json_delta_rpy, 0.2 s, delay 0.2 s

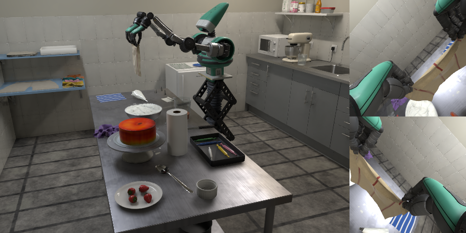R 653 -76 1338, -1 1 -100, 97 26 -1, 0, tips 15 41 124, 23 52 126, 3 47 125, -12 47 122, -28 49 109. L 656 112 1339, 0 0 -100, -97 26 0, 0, tips 13 -41 125, 22 -50 125, 4 -51 125, -12 -47 122, -28 -49 109. Base. Camera 1131 2318 1594, -30 -89 -34, -94 33 -1

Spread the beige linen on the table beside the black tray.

{"left": {"position": {"x": -0.5, "y": 0.2, "z": 0.2}, "rotation": {"roll": -0.2, "pitch": 0.0, "yaw": 0.0}}, "base": {"forward": -2.3, "left": 27.3, "turn_left": -0.1}}
